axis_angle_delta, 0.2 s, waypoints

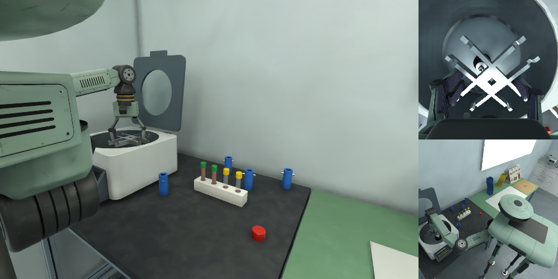R 681 275 153, 0 0 -100, 57 -82 0, 97. Base. Camera 68 -323 385, 89 36 -27, 38 -92 2

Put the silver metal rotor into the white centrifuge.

position: 0.2 0.0 -1.1; rotation: -0.36 -0.92 -0.15 0.2; gripper: 8.7
base: 0.0 0.0 0.0
